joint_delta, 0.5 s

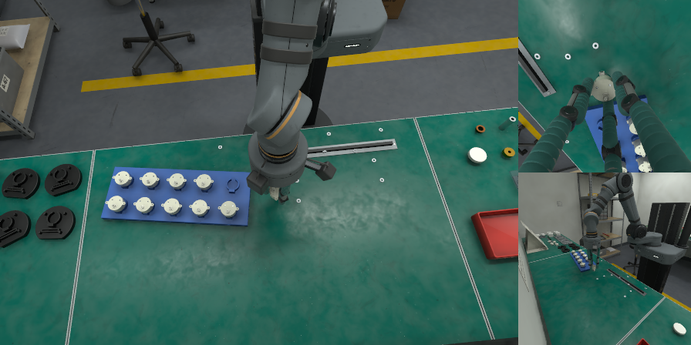R joints 13 5 20 123 -11 43 43, 500 -125 870, 0 0 -100, 95 32 0, 33. Torso joints 696. Base. Camera 754 -163 1528, -42 0 -91, 10 99 -4

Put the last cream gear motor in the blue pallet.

R545456465482481561287494
